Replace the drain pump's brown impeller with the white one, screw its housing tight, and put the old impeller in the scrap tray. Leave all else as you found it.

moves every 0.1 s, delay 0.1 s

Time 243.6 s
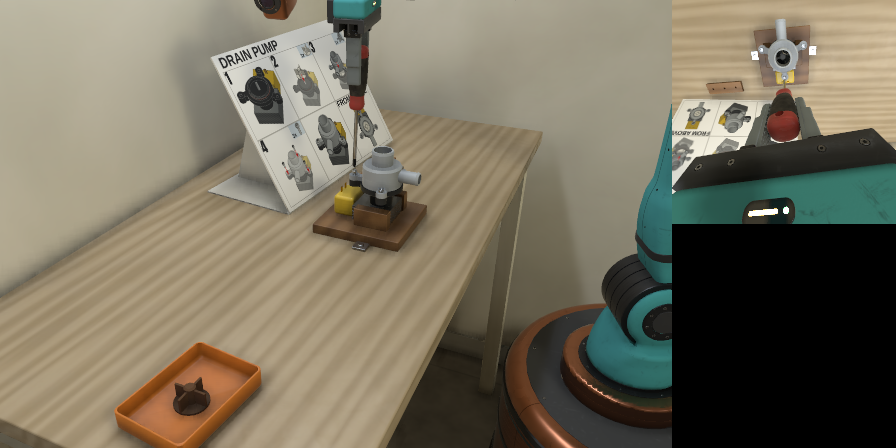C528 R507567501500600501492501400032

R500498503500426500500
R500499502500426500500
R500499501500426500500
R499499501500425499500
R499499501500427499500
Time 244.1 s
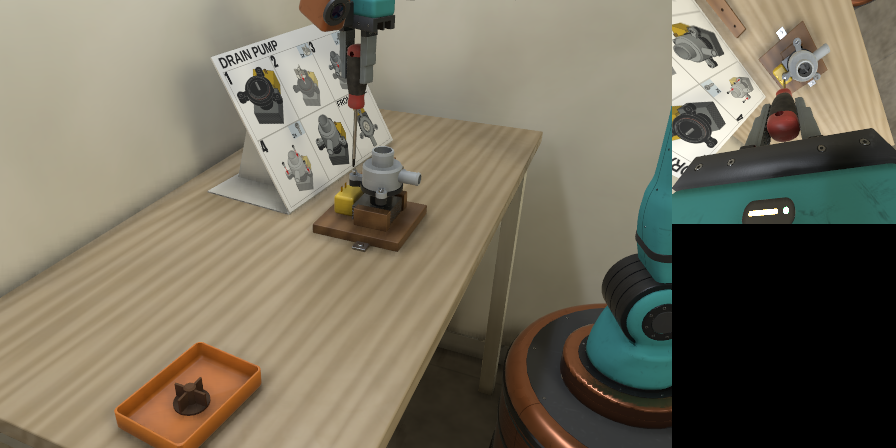C528 R507567502499600500580501440032

R499499501500444499500
R500499500500466499500
R501498500
hold
R501498500
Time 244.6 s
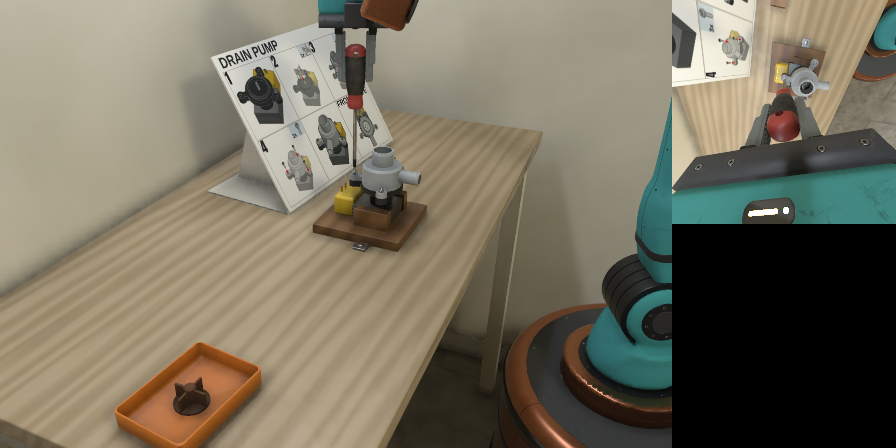C528 R506567502500600500600500496032

hold
R501499500500499500500
R500499500500482501500
R499499500500459501500
R499499499500440501500
R499500499500430500500
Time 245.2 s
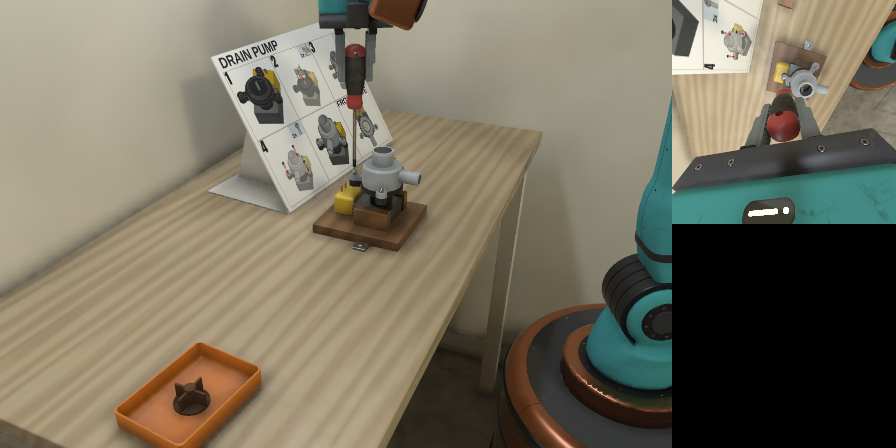C528 R506567502499600500598501520032

R499502499501438499500
R500506499501458499500
R501507500501489500500
R502505500500524500500
R503502501500551500500
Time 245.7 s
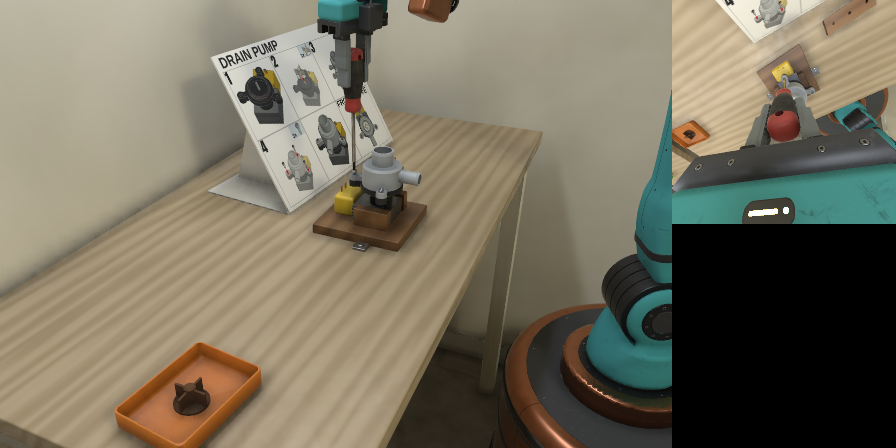C528 R505569502500600500569500572032

R503501501500566500500
R503501500500573500500
R504501500500575501500
R504501500500575501500
R504501500500575501500
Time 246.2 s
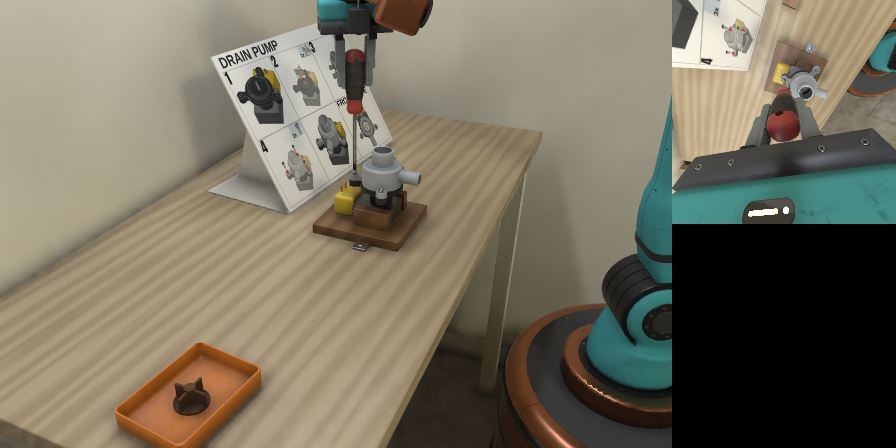C528 R506569502500600501600500492032

R503501499499575501500
R503501499500575501500
R502501498500575501500
R502501497500575501500
R501501497500576501500
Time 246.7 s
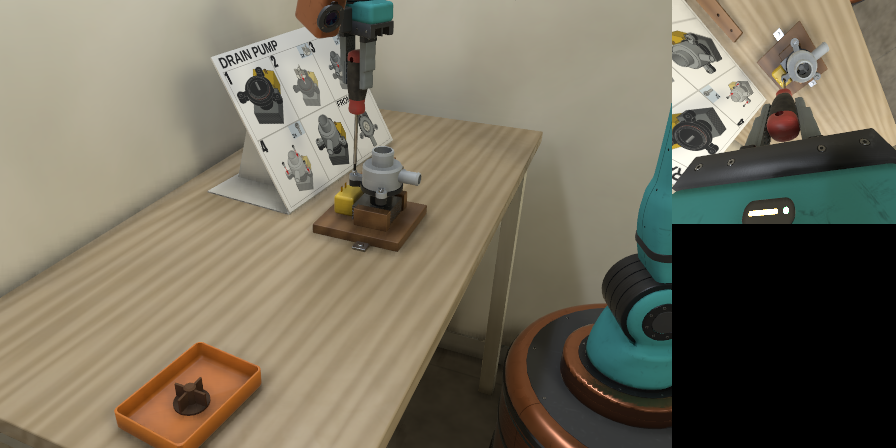C528 R507569502501600500546500411032

R501501497500576501500
R500501497500576501500
R500501497500575501500
R499501497500575500500
R499501498500575500500
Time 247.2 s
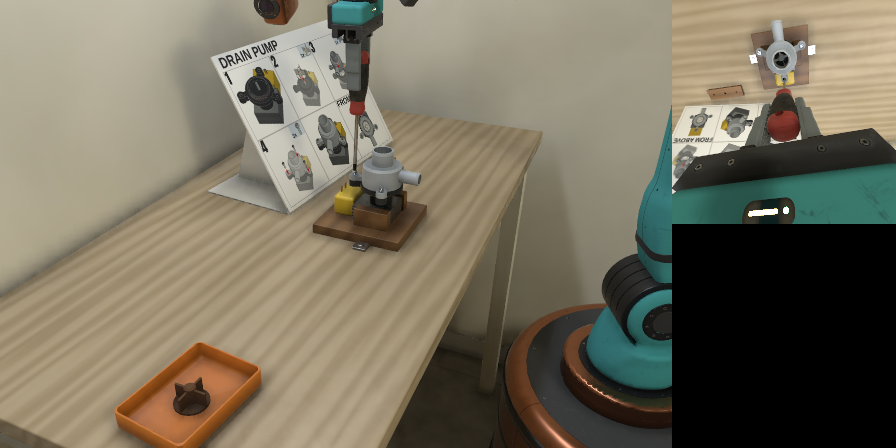C528 R507569500501600500448500415032

R498501498500575500500
R498501499500575500500
R498501499500575500500
R498501500500576500500
R498501501500576500500
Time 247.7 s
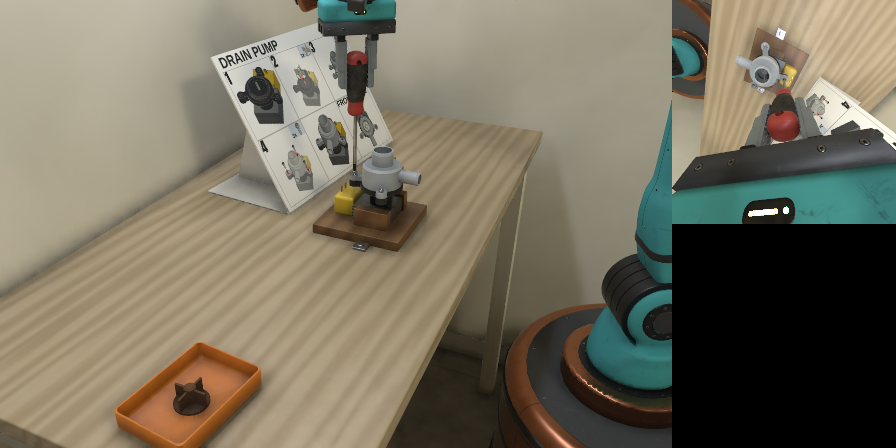C528 R506569500500600500400500499032

R498501501500576500500
R499499502500569500500
R500495501500548500500
R500491501500520500500
R501491500500483500500
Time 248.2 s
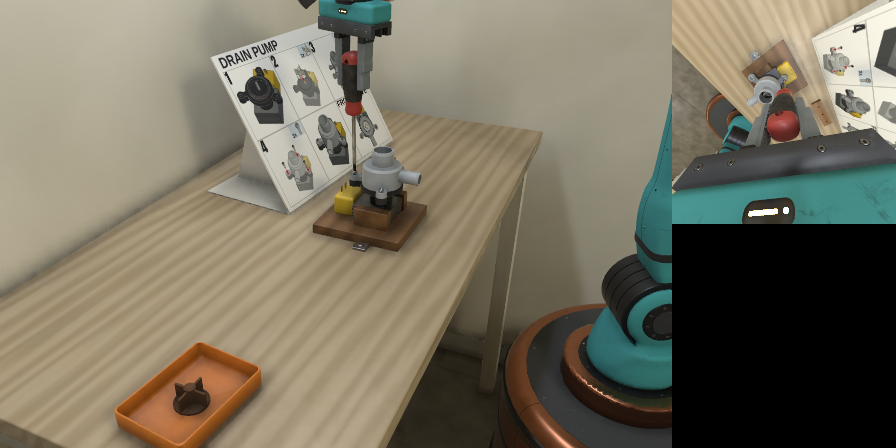C528 R505569500500600500436500577032

R502493500500454500500
R503497499500436500500
R503498499500429500500
R504498499500427500500
R504498500500426501500
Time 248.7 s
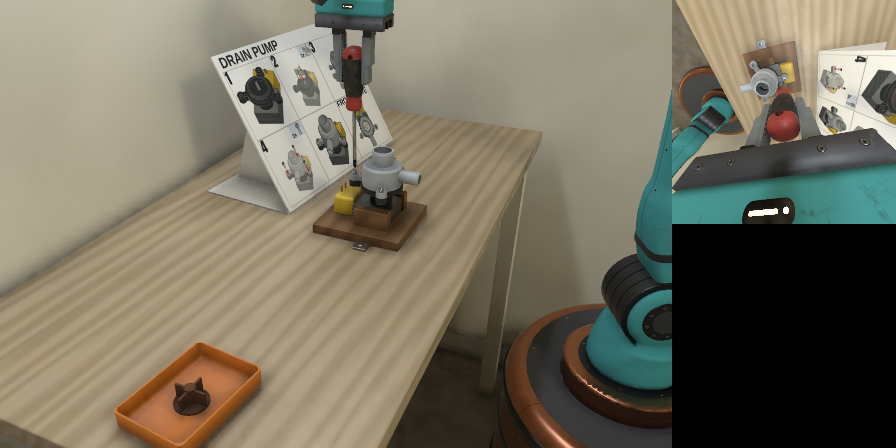C528 R505568500501600500403501523032

R504498501499426501500
R504498501499426501500
R503499502500426500500
R503499502500425500500
R502499502500425500500
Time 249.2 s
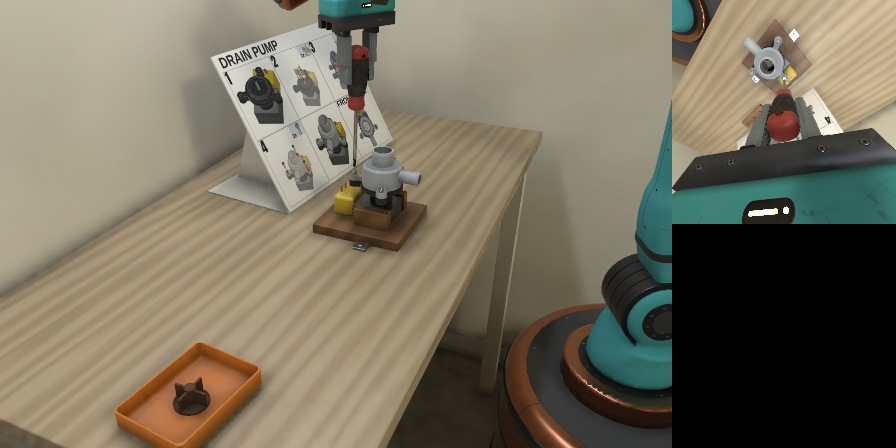C528 R507567500501600500429501429032

R502499502499425500500
R501499503499426500500
R501499503499426500500
R500499503500426500500
R500498502500425500500
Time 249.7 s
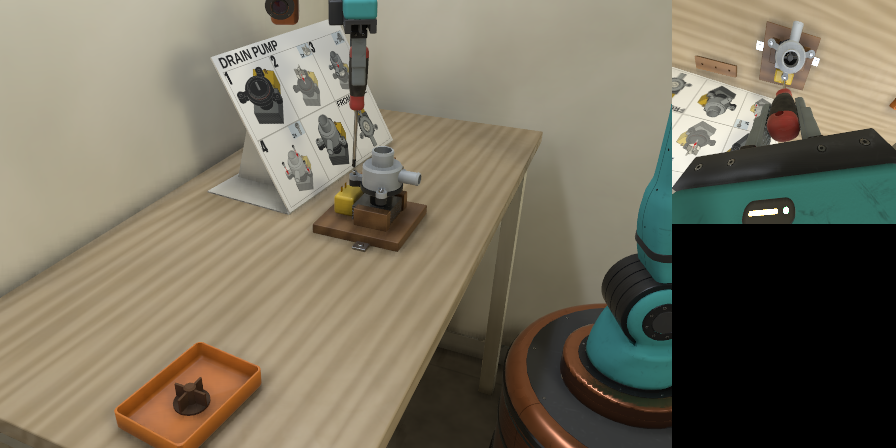C528 R507567501500600501524500403032

R500498502500425500500
R499499502500425499500
R499499501500426499500
R499499501500436499500
R500499500500457499500
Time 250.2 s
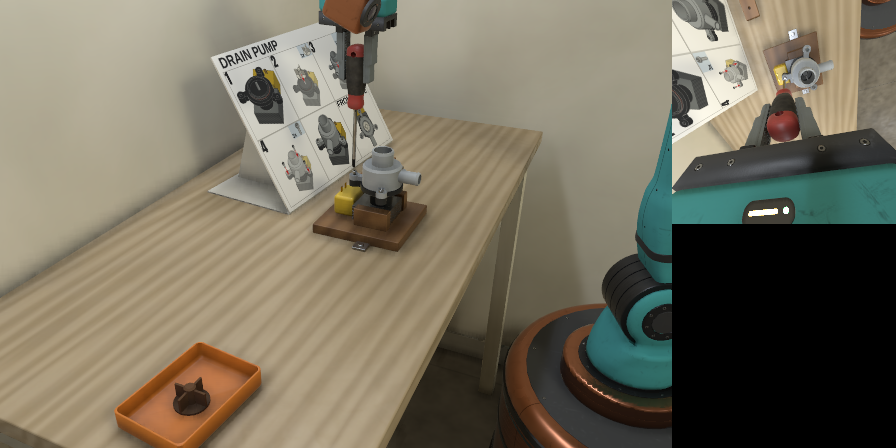C528 R506567502499600501595501469032

hold
hold
hold
R501498500
hold
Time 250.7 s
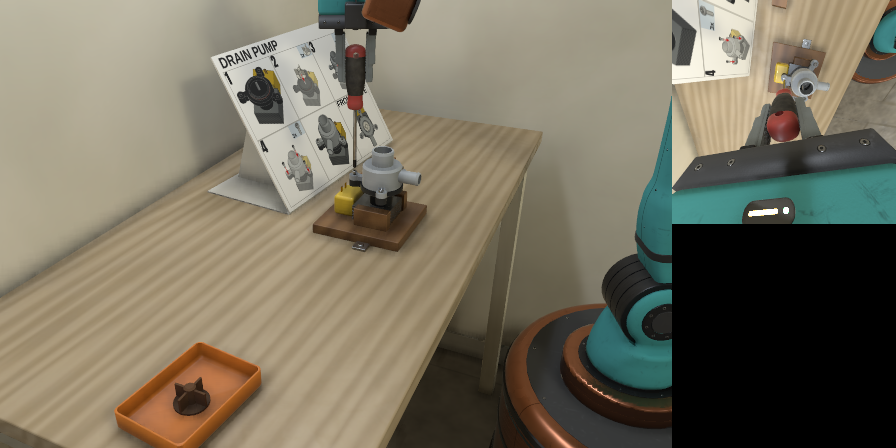C528 R506567502500600501600500497032

R500498500500490500500
R500499500500468500500
R499499500500447500500
R499500499500433500500
R498501499500432500500
R499504499500450500500
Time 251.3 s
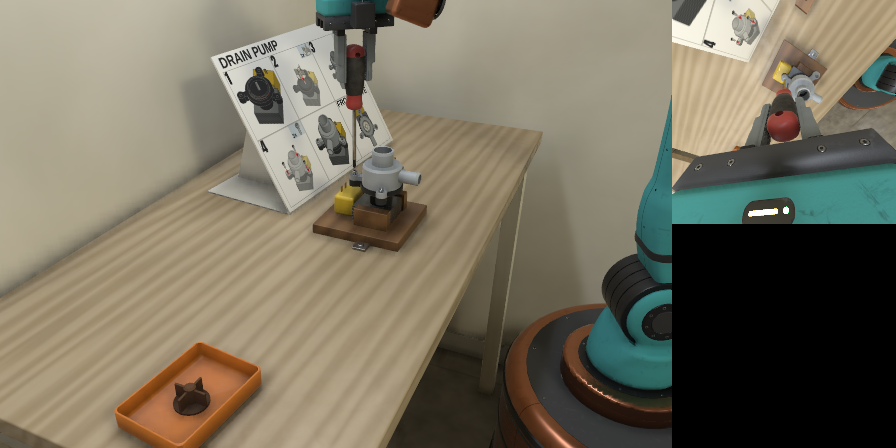C528 R505568502500600500587500549032

R500507500500475500500
R501506500500511500500
R503504501500541500500
R503502501500562500500
R504501501500571500500
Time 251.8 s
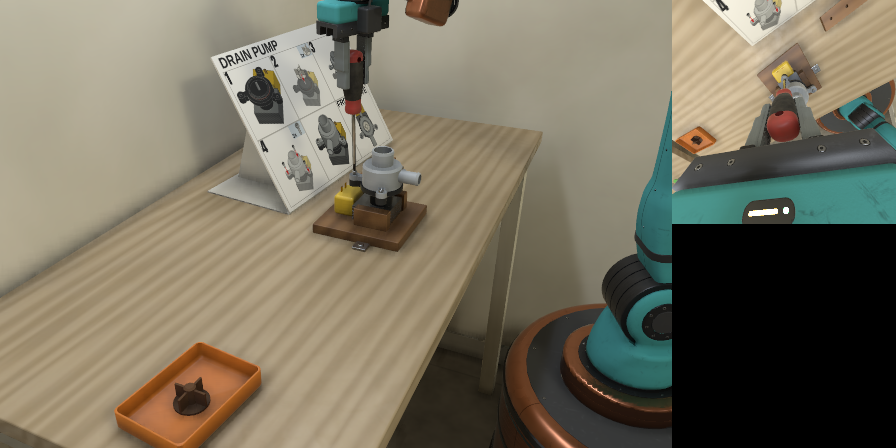C528 R505569502500600501583500556032

R504501501500574500500
R504501500500574500500
R504501500500575501500
R504501499500575501500
R504501498500575501500
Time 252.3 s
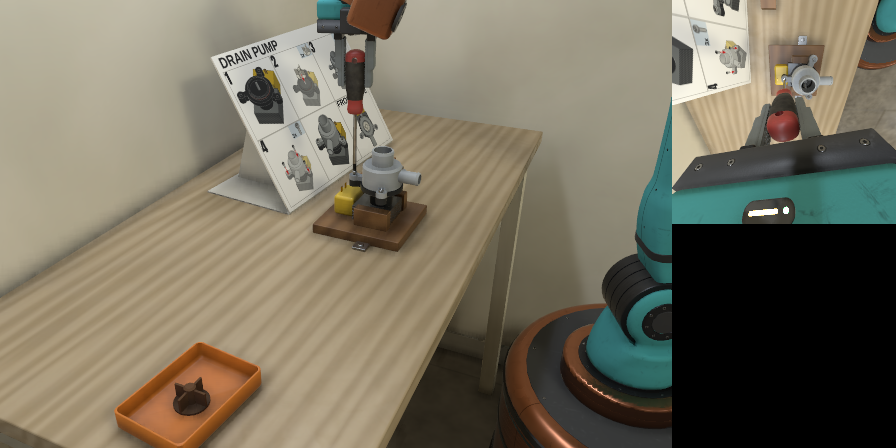C528 R506570502501600501592500460032

R503501498500575501500
R503501497500575501500
R502501497500575501500
R502501497500575501500
R501501497500575501500
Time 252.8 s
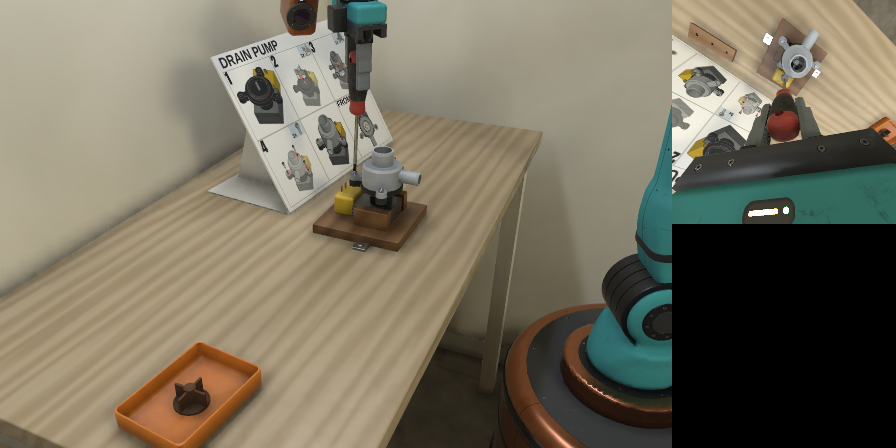C528 R507570501501600501514501401032

R500501497500575501500
R499501497500575500500
R499501497500575500500
R498501497500575500500
R498501498500575500500
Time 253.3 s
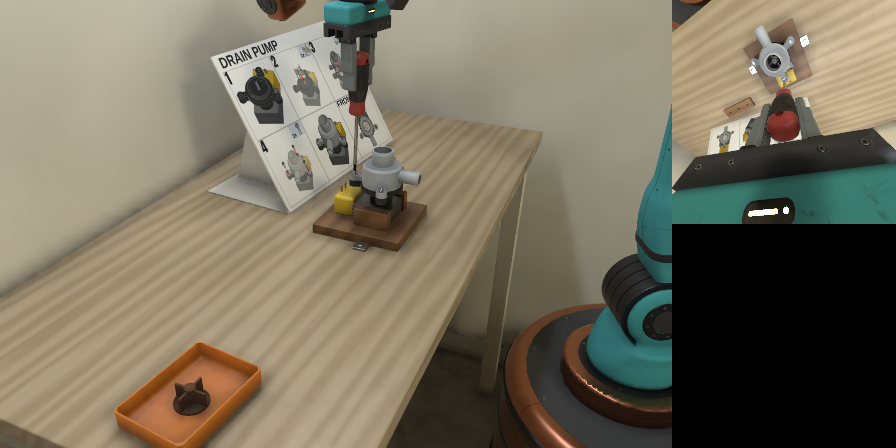C528 R507570500501600500423501436032

R498501499500575500500
R498501499500576500500
R498501500500576500500
R498501501500576500500
R498501501500574500500
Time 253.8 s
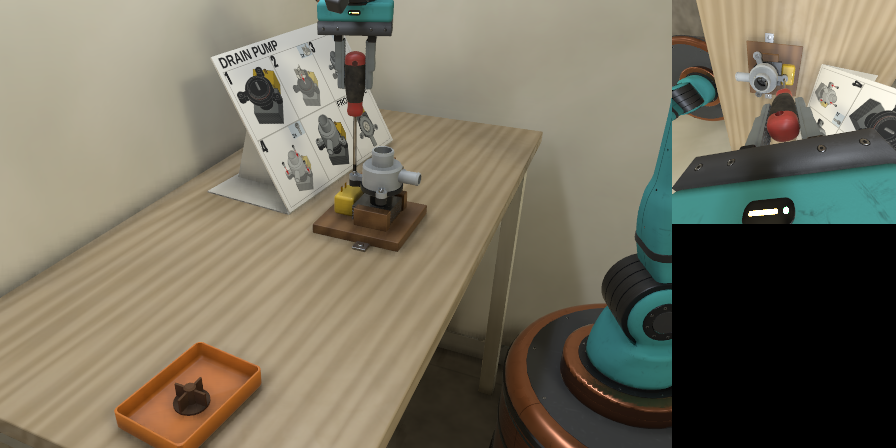C528 R506570500500600500405500532032

R499497501500557500500
R499492501500533500500
R501491500499496500500
R502492499499464500500
R503496499500441500500
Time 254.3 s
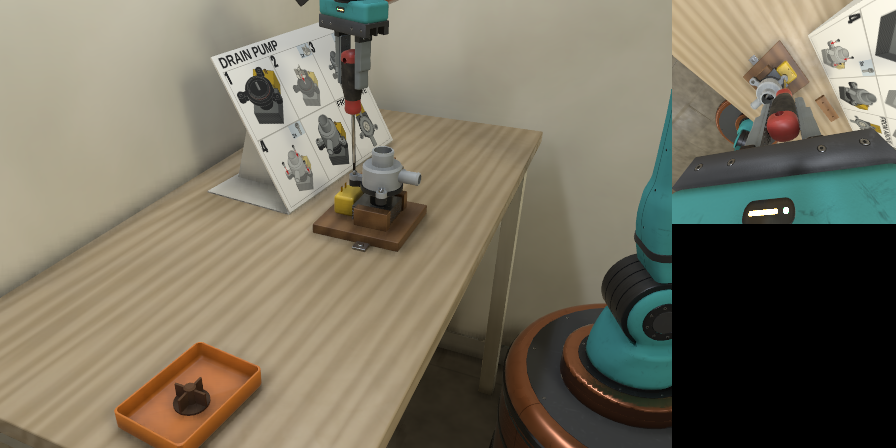C528 R505568500500600500433500575032

R504497499500431500500
R504498499500428501500
R504498500500427501500
R504498500500426501500
R504499501500425501500
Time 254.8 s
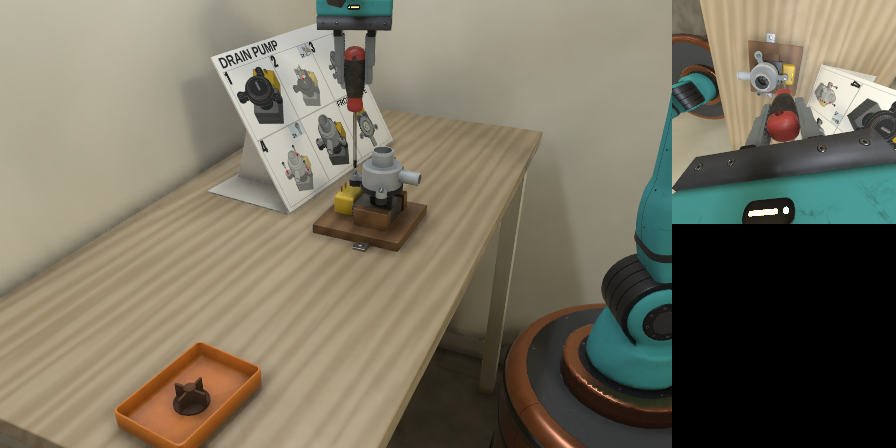C528 R506568500501600500400501491032

R504499502500425500500
R504499502499426500500
R503499503499426500500
R502499503499426500500
R502499503500425500500
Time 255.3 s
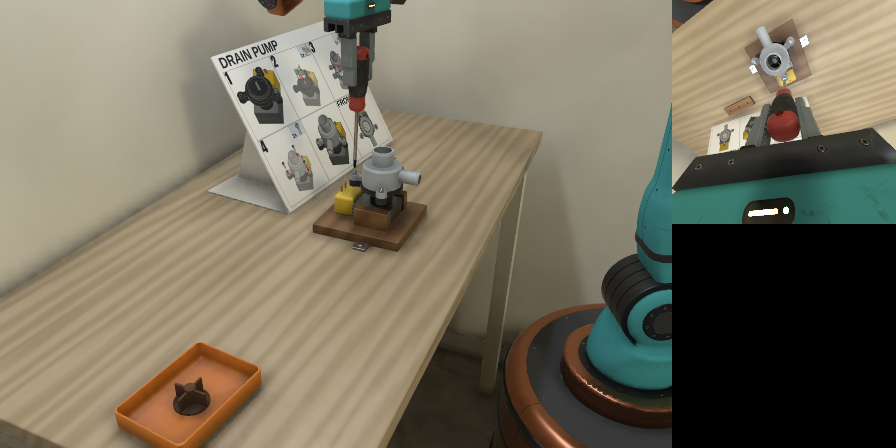C528 R507568500501600500456501410032

R501499503500425500500
R501499503500425500500
R500499503499426500500
R499498503499426500500
R499498503500426499500
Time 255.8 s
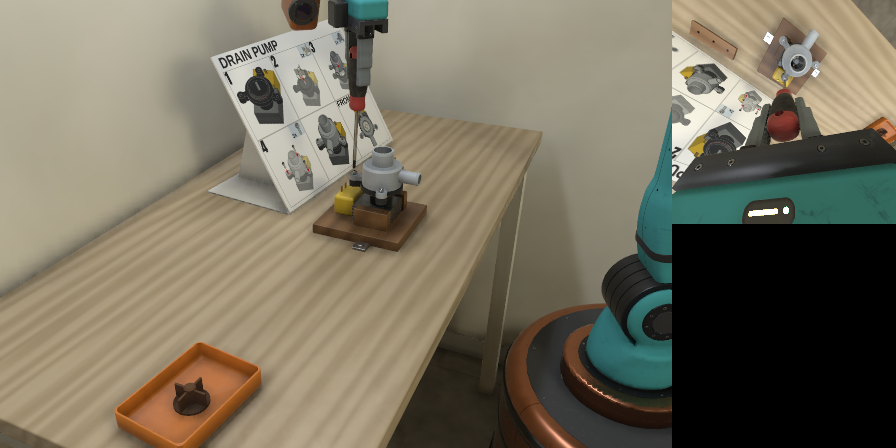C528 R507568501500600501554501416032

R498498502500425499500
R499499501500429499500
R499499501500448500500
hold
R501498500500488500500
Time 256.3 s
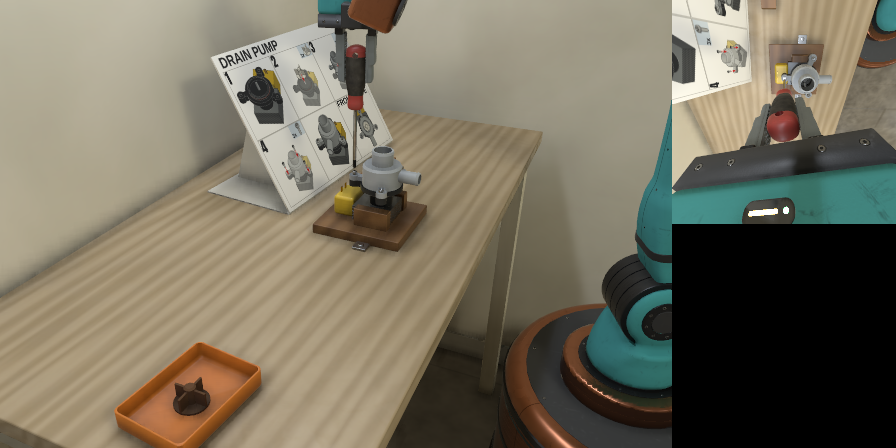C528 R506568502500600500600500491032

hold
hold
hold
R500499500500478500500
R499499500500455500500
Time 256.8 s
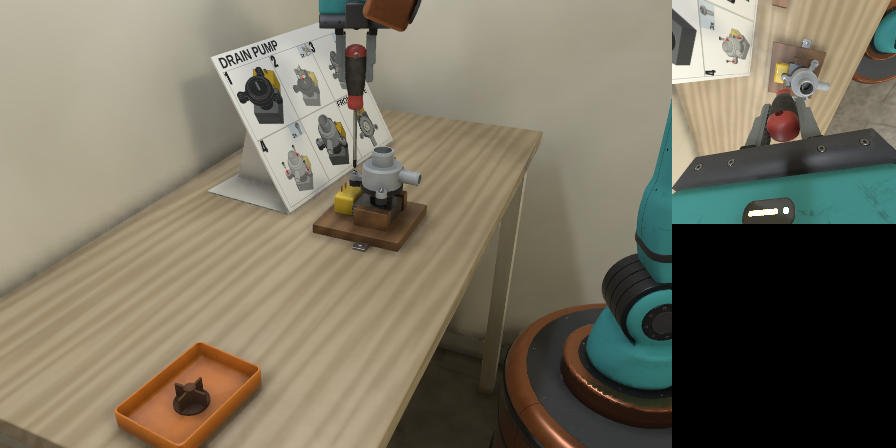C528 R506568502500600500600500497032

R498500500500436500500
R498500499500429500500
R498502499501441500500
R499506499501462500500
R501506500501496500500
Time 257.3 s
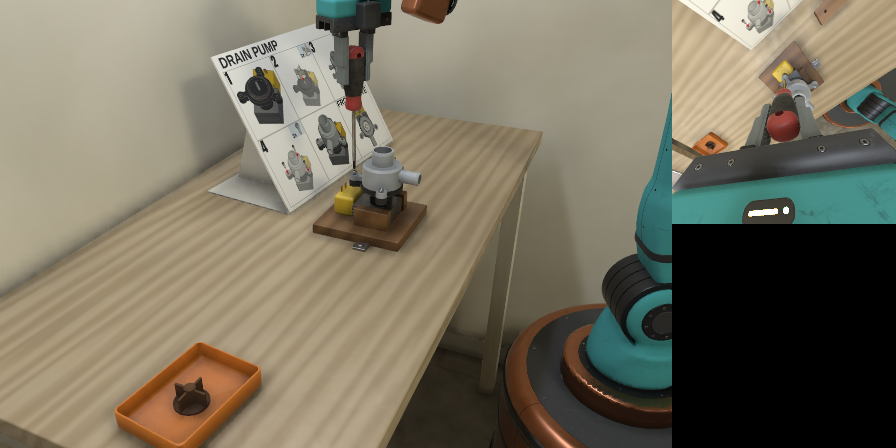C528 R505568502499600500572501569032

R502505501500530500500
R503502501500555500500
R504501501500568500500
R504501501500573500500
R505501501500575500500
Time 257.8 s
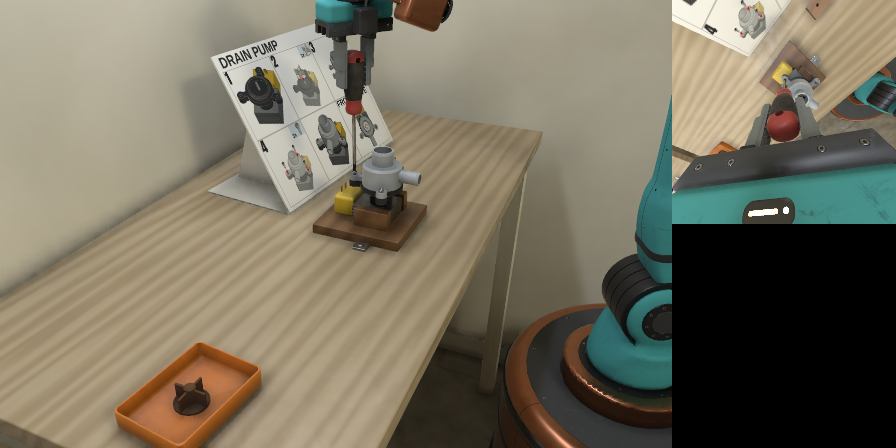C528 R505570502500600501596500528032

R505501500499575500500
R505501500499575501500
R504501499500575500500
R504501498500575500500
R503501497500576500500
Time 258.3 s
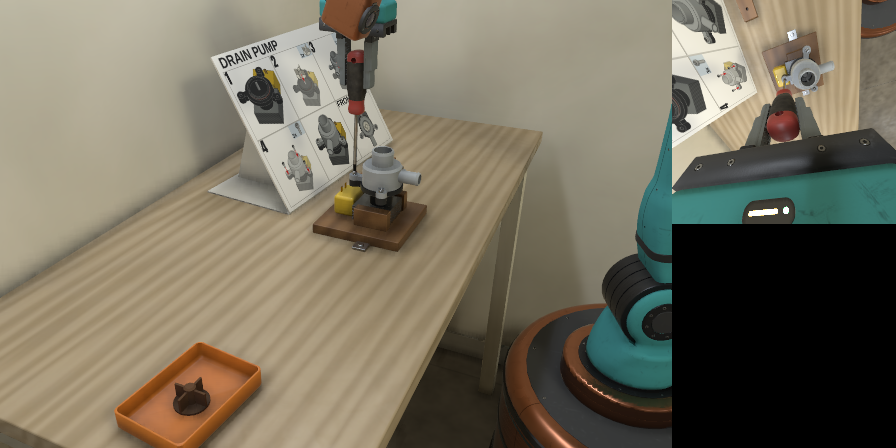C528 R507570502500600500574500433032

R503501496500576500500
R502501496500575500500
R501501496500575500500
R500501496500575500500
R500501497500575500500
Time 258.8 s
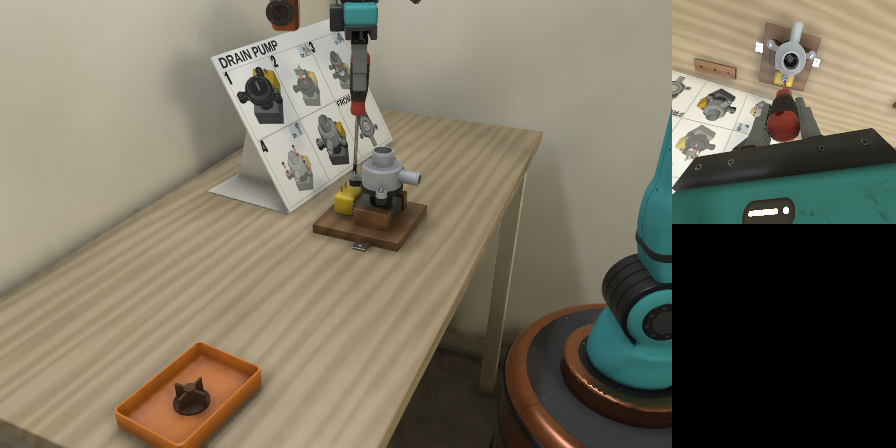C528 R507570501501600500482500402032

R499501497500575500500
R499501498500575500500
R498501498500576500500
R498501498501576500500
R498501499501576500500
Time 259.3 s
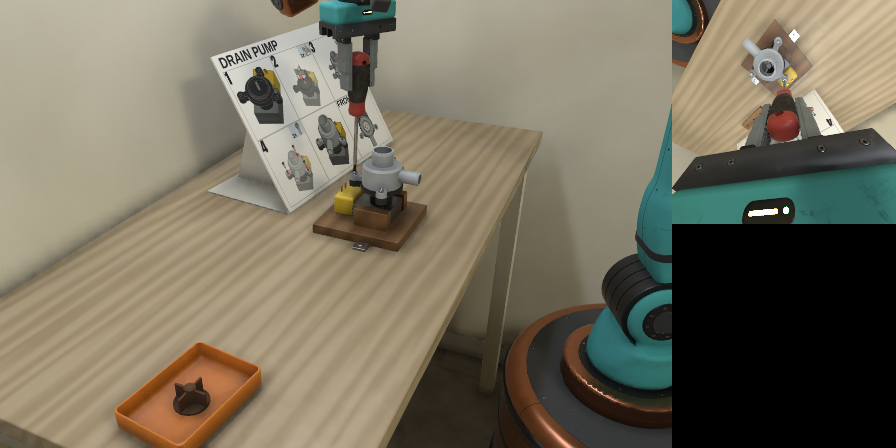C528 R507570500500600499407500464032

R498501499500575500500
R498501501500575500500
R497501501500575500500
R498499501500565499500
R499494501500544499500
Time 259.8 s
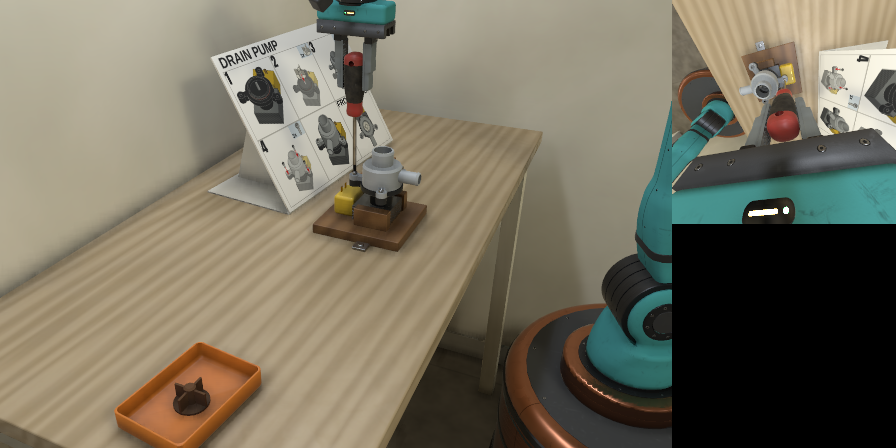C528 R505570500499600500420500560032

R501491500500512499500
R502491500499477500500
R503494499499450500500
R503497499499434500500
R504498499500428501500
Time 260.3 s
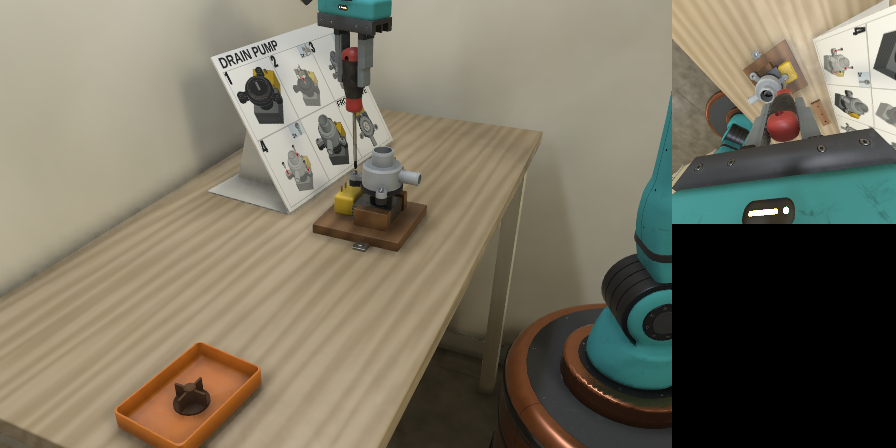C528 R505568500501600499417501555032

R504498500500426501500
R505498501500426501500
R504498501500426501500
R504499502500426501500
R504499502500426501500
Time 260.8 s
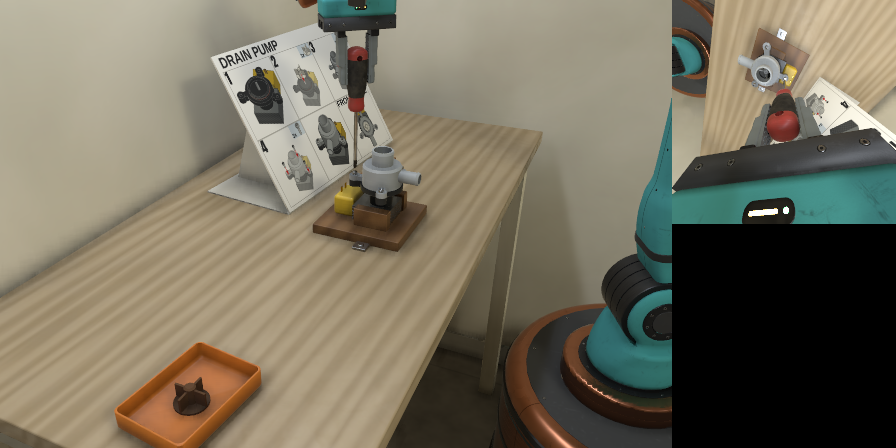C528 R507568500501600500409501459032

R503499503500425500500
R503498503500425500500
R502498503499425500500
R501498503499426500500
R500498504499426500500
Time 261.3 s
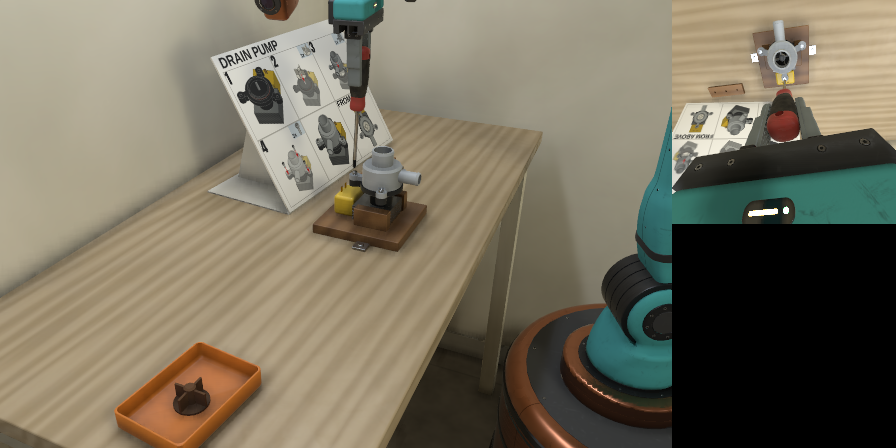C528 R507568501500600501488501401032

R500499504500426500500
R499499503500426499500
R499499502500425499500
R498499502500425499500
R498499501500426500500
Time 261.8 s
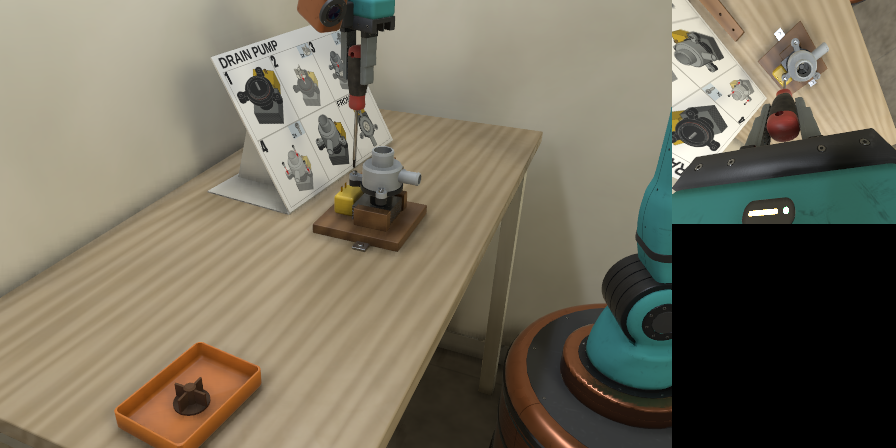C528 R507568502500600501578501437032

R499499501500440500500
R500499500500462500500
R500499500
hold
hold
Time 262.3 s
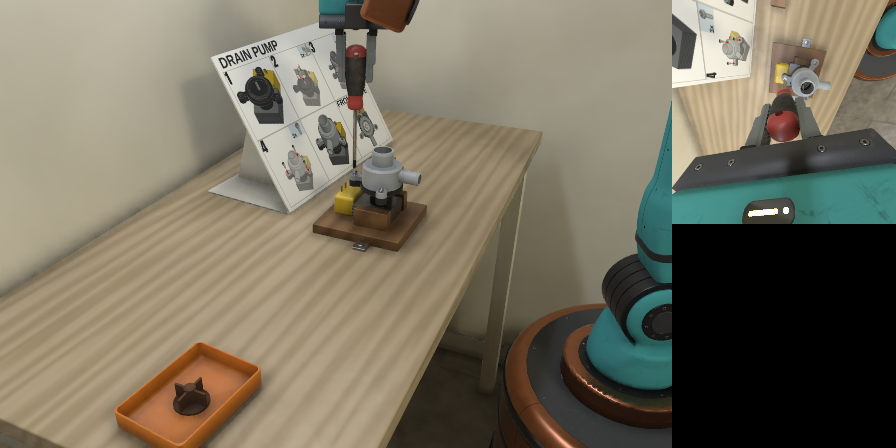C528 R506568502500600500600500495032

R501498500500499500500
hold
hold
R501499500500496500500
R500499500500478500500
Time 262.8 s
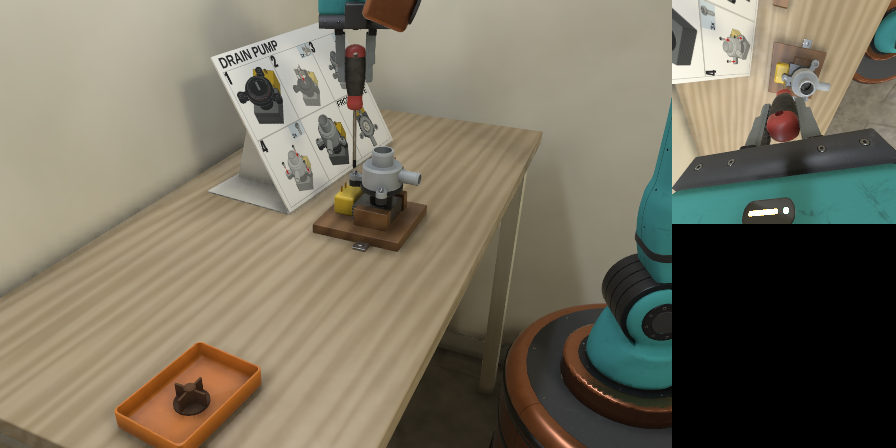C528 R506568502500600500600500497032

R500499500500456500500
R499500500500438500500
R498500499500430500500
R498503499500441499500
R499506499501462499500
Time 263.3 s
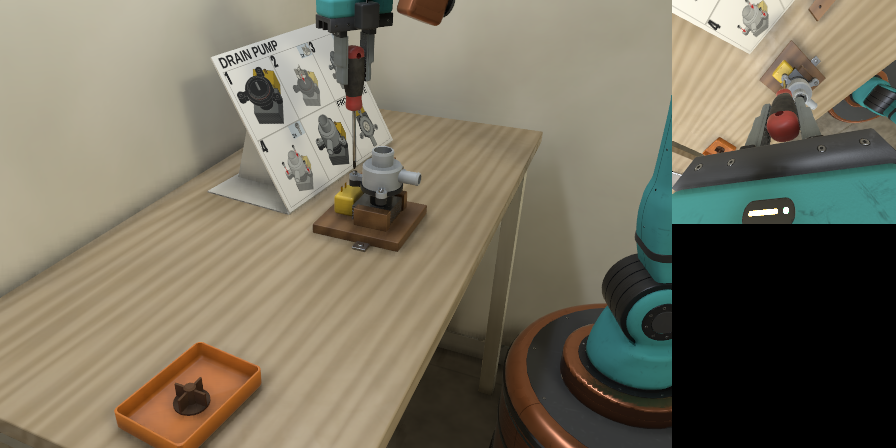C528 R505568502499600500576501565032

R501507500501496500500
R503505501501530500500
R504501501500555500500
R504501502500569500500
R505501501500573500500
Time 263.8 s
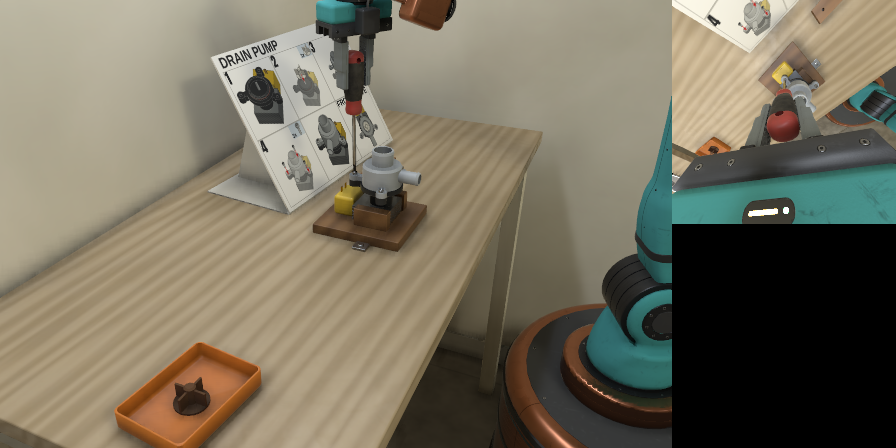C528 R505570502500600501593500538032

R505501501500575500500
R505501500500575500500
R505501500499575500500
R504501499500575500500
R504501498500576500500
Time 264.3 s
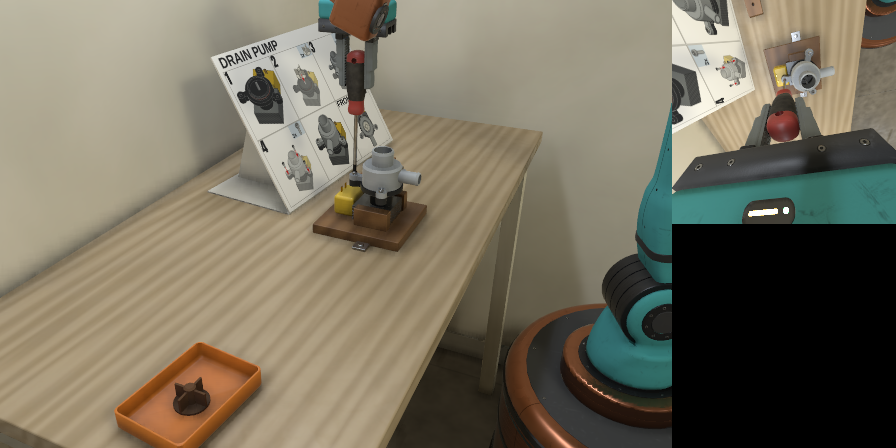C528 R507570502500600500581500441032

R504501497500576500500
R503501497500576500500
R502501496500575500500
R501501496500575500500
R501501496500575500500
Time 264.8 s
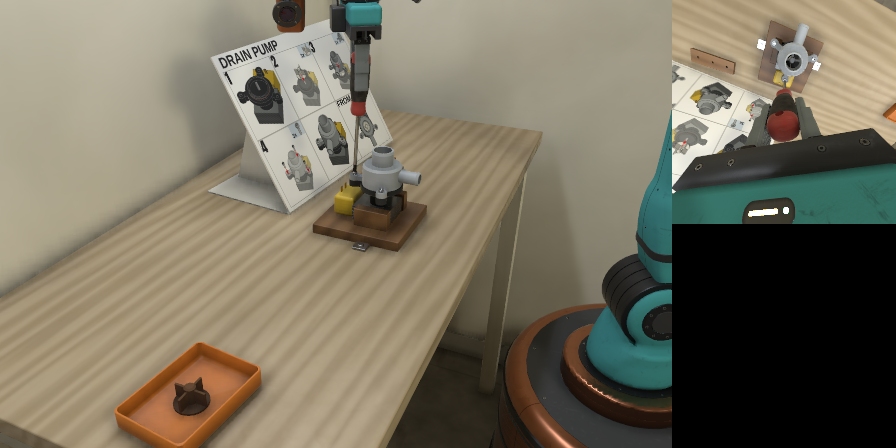C528 R507570501500600500492500400032

R500501496500575500500
R499501496500576500500
R498501497500576500500
R498501497500576500500
R498501498500575500500
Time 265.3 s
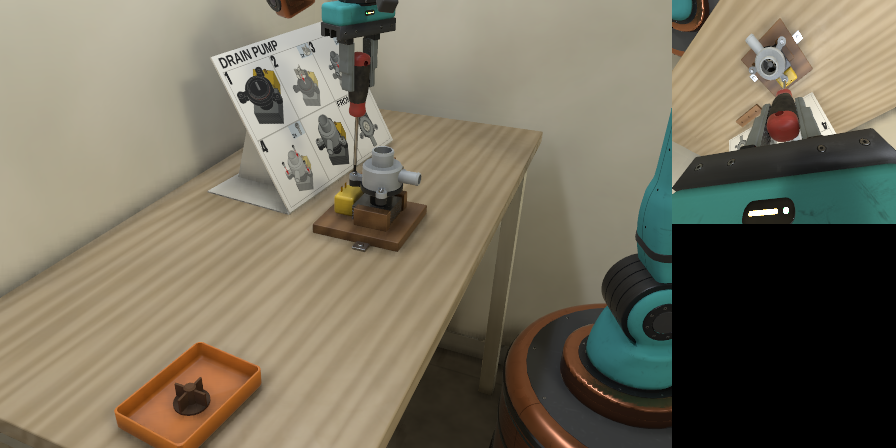C528 R507570500500600500411500455032

R497501499500575500500
R497501500500575499500
R497501501500576499500
R497501501500576499500
R498498501500566500500
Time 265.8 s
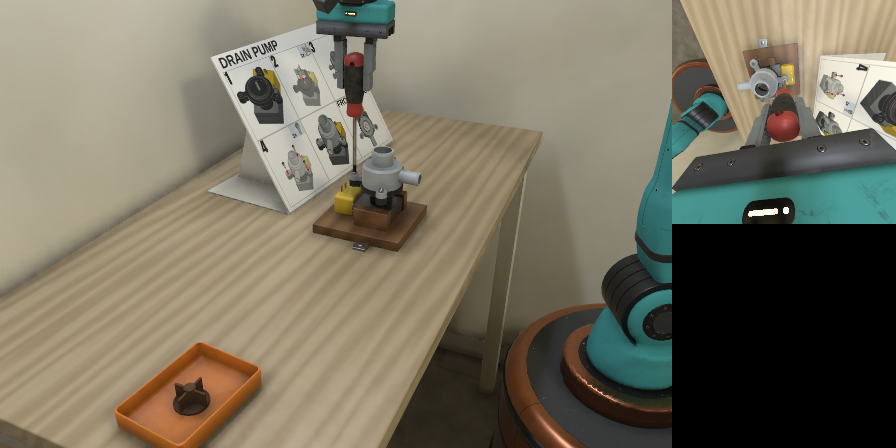C528 R505570500500600500415500552032

R500494501500544500500
R501491501500512500500
R502491500499477500500
R503494499499450499500
R504497499500434500500
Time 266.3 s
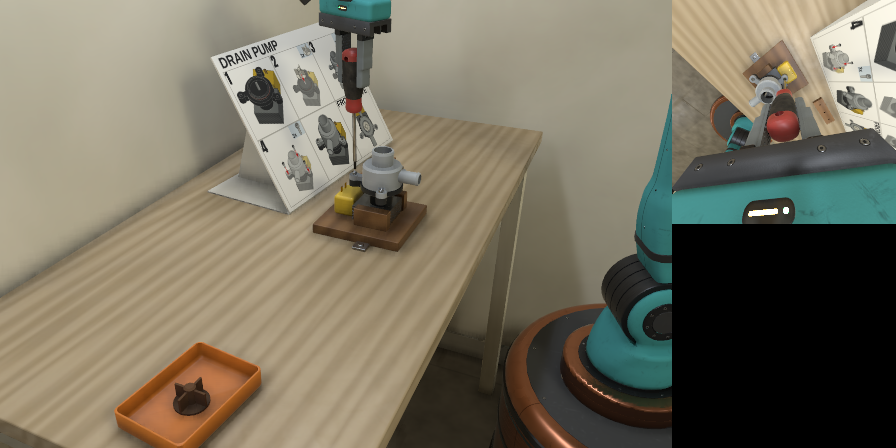C528 R505568500500600500422500563032

R505498499500428500500
R505498500500426501500
R505498500500426501500
R504499501500426501500
R504499502500426501500
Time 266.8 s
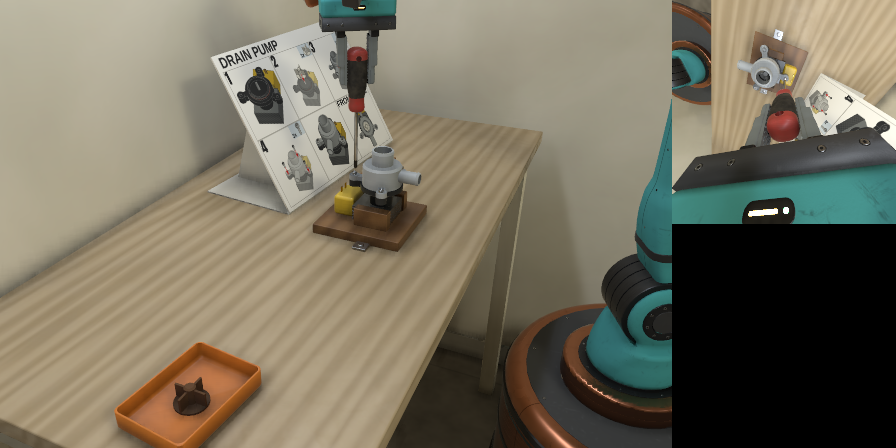C528 R507568500501600500405501469032

R504499503500425500500
R503499503499425500500
R503499503499425500500
R502499504499426500500
R501498504500426500500
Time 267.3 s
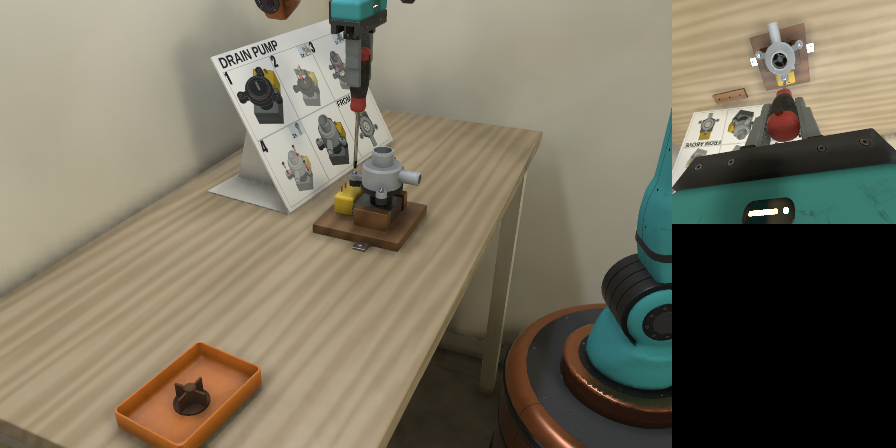C528 R508568501500600500477500403032

R500498504500426500500
R500498503500426500500
R499499503499426500500
R499499503499426499500
R498499502500425499500
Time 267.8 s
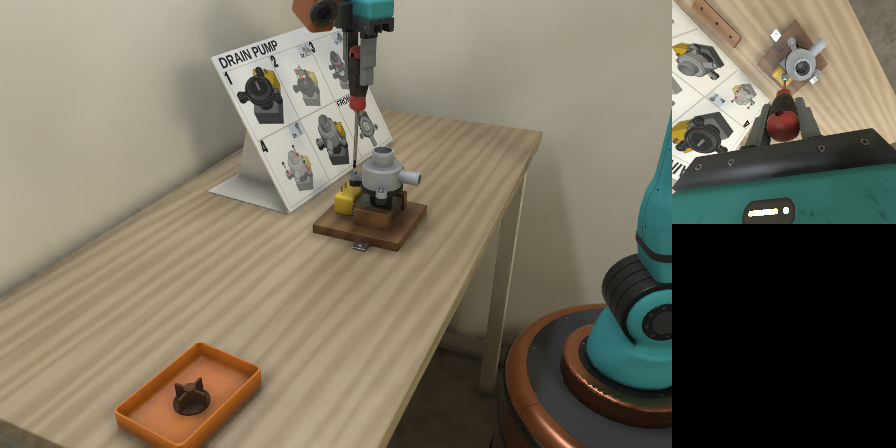C528 R507568502500600500571500429032

R497499501500425499500
R498499501500439500500
R499498501500462500500
hold
R501498500
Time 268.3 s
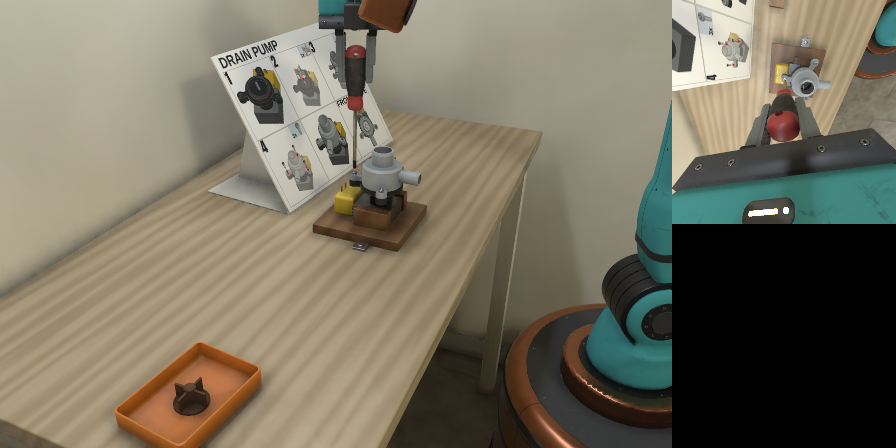C528 R506568503500600500600500495032

hold
R501499500500499500500
R501499500
hold
hold
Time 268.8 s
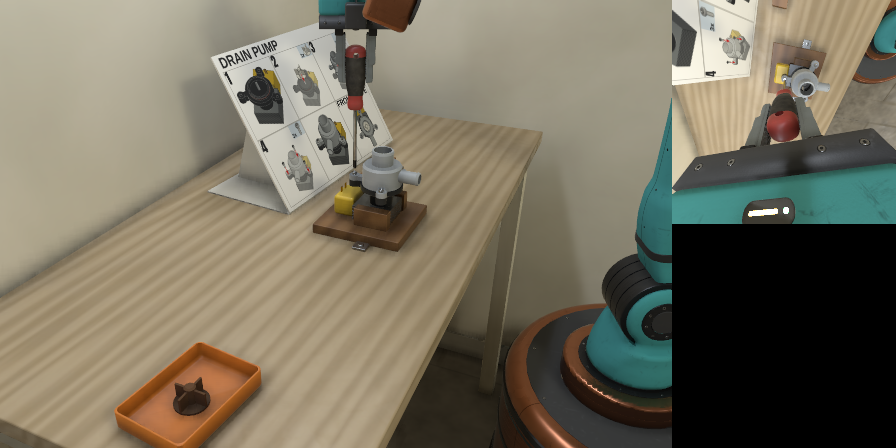C528 R506568503500600500600500497032

R500499499500486500500
R499499499500464500500
R498500499500443500500
R498500498500432500500
R499502498500435500500
R500505498501454500500
